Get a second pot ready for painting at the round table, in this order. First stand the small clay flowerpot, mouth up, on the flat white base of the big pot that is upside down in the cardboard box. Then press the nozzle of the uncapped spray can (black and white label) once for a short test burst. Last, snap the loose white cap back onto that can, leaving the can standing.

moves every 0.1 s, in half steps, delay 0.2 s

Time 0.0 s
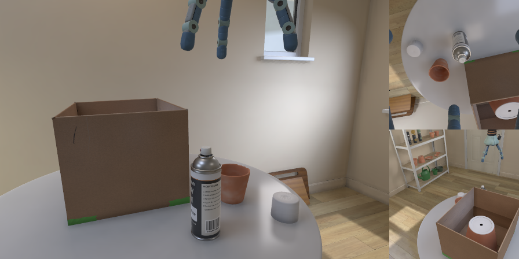C512 R514489346500600500409500542142t500418647i571541647m429541647e454420283

hold
R505508506502504500500
R514520517504512502500
R523532530504522504500
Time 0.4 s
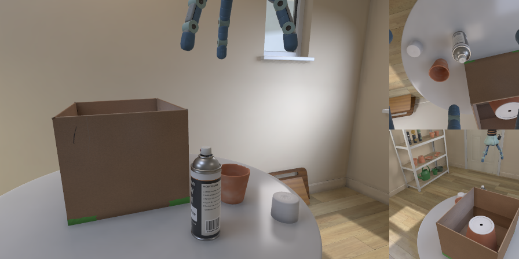C512 R514489346500600500409500542142t500418647i571541647m429541647e454420283

R530542537507528505500
R532548541509530505500
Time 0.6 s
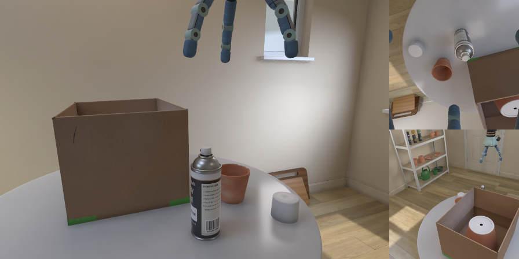C512 R516491348499600502412498547142t500418647i571541647m429541647e455421284

R532552543511532505500
R532552545511532505500
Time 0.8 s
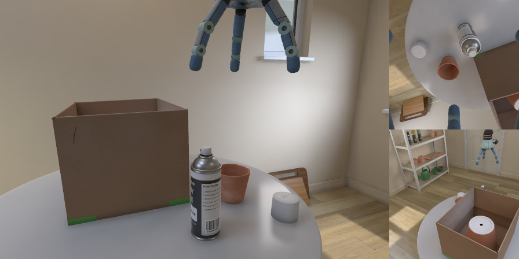C512 R519496353497600504418495557142t500418647i571541647m429541647e459424288

R530550545510532503500
R524552546511534505500
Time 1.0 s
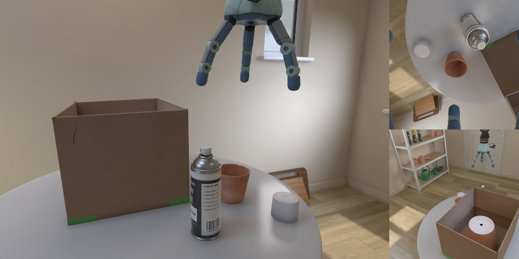C512 R523502358496600508426491566142t500418647i571541647m429541647e463428291

R519552548511532505500
R517552551511532505500
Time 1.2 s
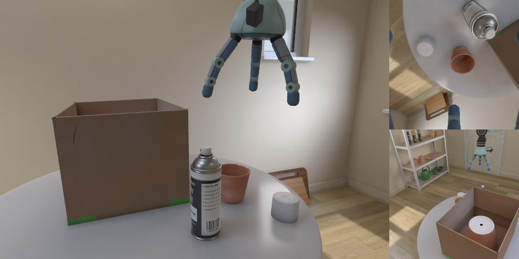C512 R526508363495599512435488575142t500418647i571541647m429541647e467431294

R513554551511532505500
R509554551510532503500
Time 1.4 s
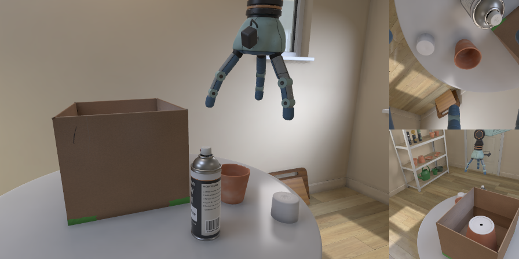C512 R528513368495599516445484582142t500418647i571541647m429541647e470435297

R507552550510532503500
R505552550511532505500
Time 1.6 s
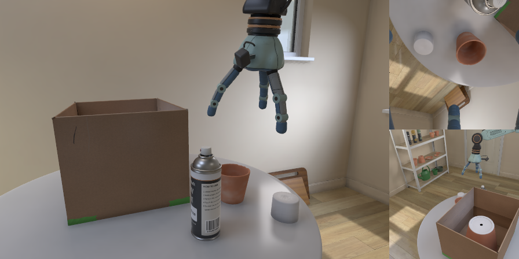C512 R529520374495598520456480587142t500418647i571541647m429541647e472439300

R499552550511534505500
R489548549511532505500
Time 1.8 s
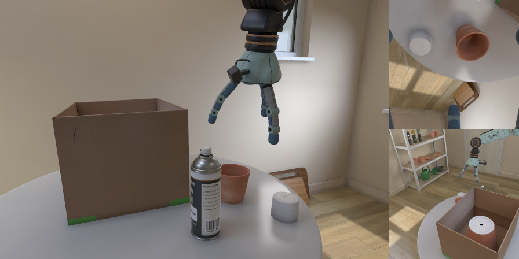C512 R530525380496597524467476591142t500418647i571541647m429541647e474443303

R478544546511532505500
R470546547508530503500
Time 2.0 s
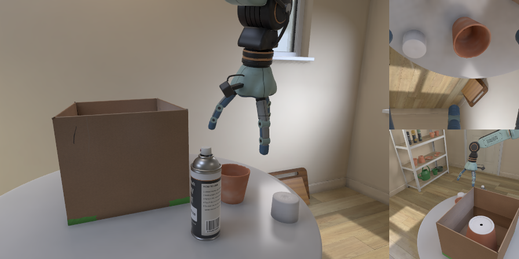C512 R529531386497596528480472594142t500418647i571541647m429541647e475446305

R468550545508528503500
R475550537506520503500
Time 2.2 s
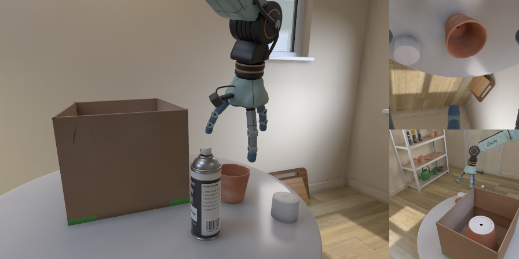C512 R526536391499595531492469595142t500418647i571541647m429541647e474448308

R490544523
R497530512
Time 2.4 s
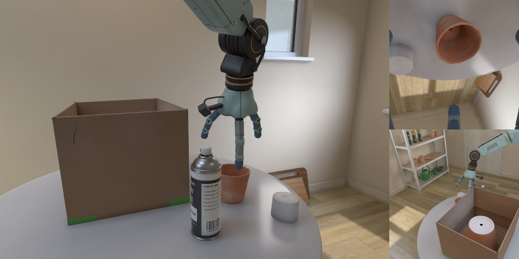C512 R523542396501594533502467594142t500418647i571541647m429541647e473450310

R500512504
hold
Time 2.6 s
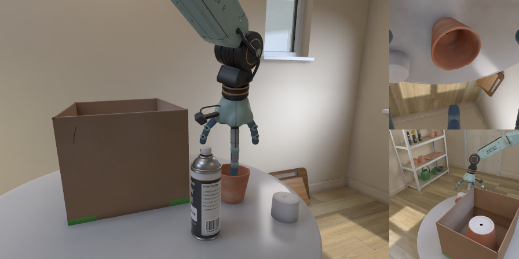C512 R522546398501594534503466594142t500418647i571541647m429541647e473453312

hold
R502504502t500501500i499500500m501500500
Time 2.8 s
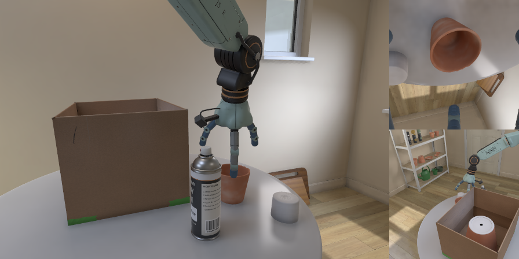C512 R522547398501594534503466594142t500418647i571541647m429541647e473454313

R507520509t500512500i490494500m510494500
R512538519
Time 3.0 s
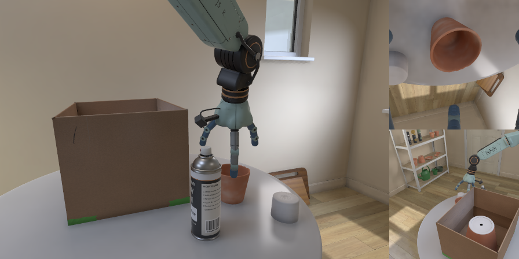C512 R522547398501594534503466594142t500418647i571541647m429541647e473454313

R515550527t500511499i491495499m509495499
R515552527t500501500i499499500m501499500
